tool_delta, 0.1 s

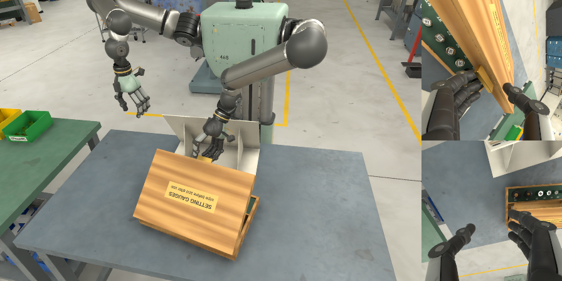R -329 541 929, 0 100 1, 91 0 -42, 60, tips 0 -39 145, 23 38 147, 0 38 147, -23 38 146. L -76 679 806, -49 81 -33, -68 -59 -44, 40, tips 0 29 145, 23 -31 146, 0 -28 147, -23 -28 147. Base. Camera 919, -4 61 79, 100 7 0

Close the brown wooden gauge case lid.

R500500500500500500501t500500500i500500500m500500500r500500500 L493484504500492509502t500501500i500502499m500499500r500499500 B500500500
